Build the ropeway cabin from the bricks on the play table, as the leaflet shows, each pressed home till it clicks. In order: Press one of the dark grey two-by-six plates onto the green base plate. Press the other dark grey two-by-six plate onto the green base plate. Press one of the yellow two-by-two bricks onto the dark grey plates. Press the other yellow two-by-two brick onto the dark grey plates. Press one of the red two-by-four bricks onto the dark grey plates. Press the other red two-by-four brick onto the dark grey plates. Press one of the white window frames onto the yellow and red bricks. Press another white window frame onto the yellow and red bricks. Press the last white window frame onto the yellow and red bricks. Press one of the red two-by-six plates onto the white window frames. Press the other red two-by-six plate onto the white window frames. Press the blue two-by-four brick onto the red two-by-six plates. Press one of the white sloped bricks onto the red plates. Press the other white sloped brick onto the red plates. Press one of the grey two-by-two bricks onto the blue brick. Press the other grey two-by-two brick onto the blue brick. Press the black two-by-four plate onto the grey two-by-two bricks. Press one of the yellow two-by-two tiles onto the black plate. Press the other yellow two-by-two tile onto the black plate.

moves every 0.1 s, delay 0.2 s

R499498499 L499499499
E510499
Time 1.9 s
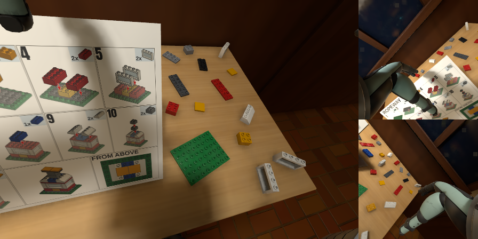C556 R584521302500600500466500594081t513490603i518589604m503589605e626510223 L478514282500600499535499406081t513510603i518411604m503410605e419480227 E477531

E535497
L500498498 E568494
R500498498 E597492
E611491
E606491
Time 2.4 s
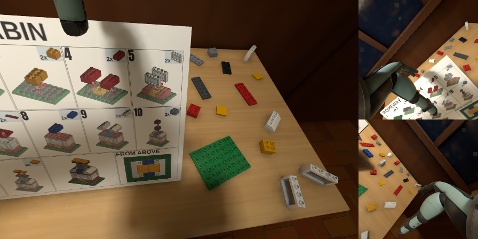C557 R595521287500600500481500598081t513490603i518589604m503589605e624509203 L488513285500600499520499402081t513510603i518411604m503410605e421480240 E488530

E582493
E549495
hold
hold
hold
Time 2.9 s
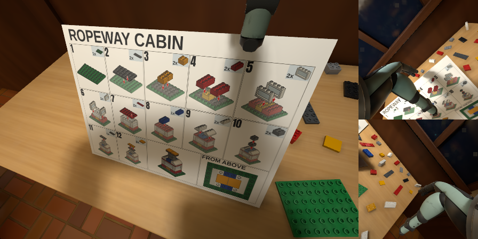C555 R612521244500600500522500598081t513490603i518589604m503589605e604510155 L512514284500600499479499402081t513510603i518411604m503410605e433480270 E514528

hold
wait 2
R499497499 L498497499
R498492498e500493500 L498492498e499493496
R498485497501500500500e498482496 L498485496501500499500e498482490
R498478495e497470493 L498478495e498474488
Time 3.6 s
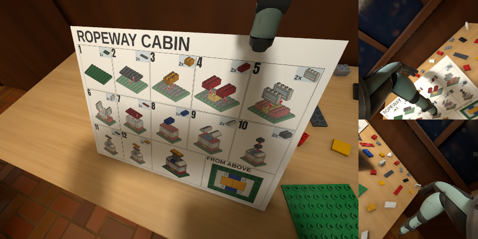C554 R612521242500600500523500597081t513490603i518589604m503589605e603510153 L513514284500600499478499402081t513510603i518411604m503410605e434480271 E515528

R498474495501500499500e496463494 L498474496501500500500e499471488
R498471498e497461496 L498471498e500471488
R499475500e500465498 L499475500e500474491
R499479501e501469497 L499479501e500476494
R499479500e502470498 L499480500e499477494
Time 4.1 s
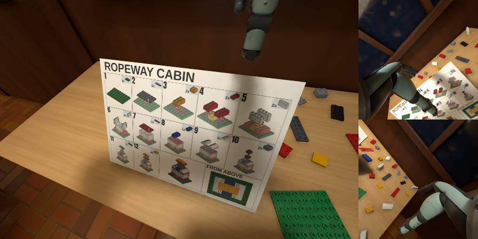C550 R614525249501600501524499597081t513490603i518589604m503589605e602511158 L515517292500600501477501403081t513510603i518411604m503410605e435483273 E515528

R499478499e502471498 L499479499e500477494
R499478499e503472498 L498479499e500478494
R499479500e503472499 L498480500e500479495
R499480500e503473499 L499481501e500479495
R498481500e504474500 L499481501e501479495
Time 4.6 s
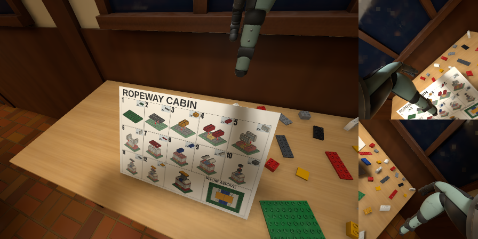C545 R617531258500600501525499597081t513490603i518589604m503589605e604512165 L518524302500600501476501403081t513510603i518411604m503410605e437487279 E515528

R499481500e504473500 L499481500e501479496
R499479501500500500500e503472501 L499480500e501479496
R499480501e503473502 L499481501e501480496
R499485501500500500500e504475502 L499486502499500500500e502482498
R499492502500500500500e503481502 L499493502e502487500
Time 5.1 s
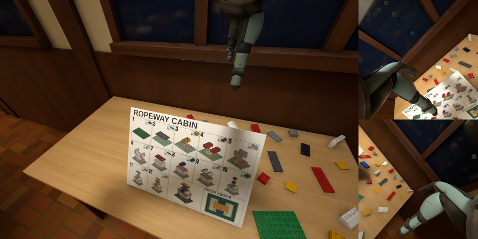C541 R619537268500600501525499597081t513490603i518589604m503589605e607513173 L521530311500600501476501403081t513510603i518411604m503410605e439491285 E515528

R499498501 L499498501
L499500501
R499497500500500500500
hold
hold
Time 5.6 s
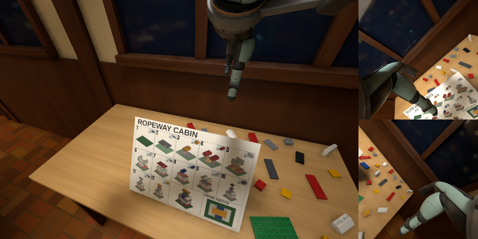C539 R620542272500600500525500597081t513490603i518589604m503589605e609512177 L522535316500600499476499403081t513510603i518411604m503410605e441492289 E515528

E495504
E474516
E442535
E409554
E386568
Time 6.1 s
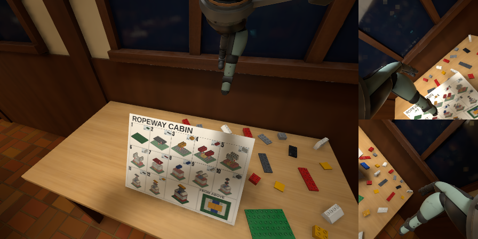C542 R618541279500600500520500598081t513490603i518589604m503589605e612511184 L517534318500600500481500402081t513510603i518411604m503410605e437491285 E512530

E378573
E386568
R499498498 E412553
E447532
hold
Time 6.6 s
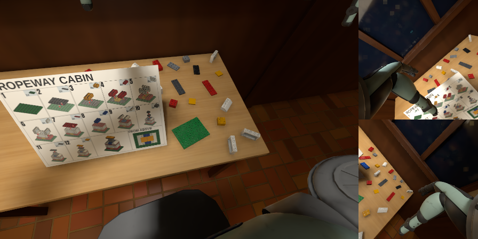C561 R569534339500600500463500593081t513490603i518589604m503589605e617505256 L464527316500600500538500408081t513510603i518411604m503410605e416485245 E477550

hold
hold
hold
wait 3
Rt500497499i500504498m500502499
Rt500490495i500512494m500508496
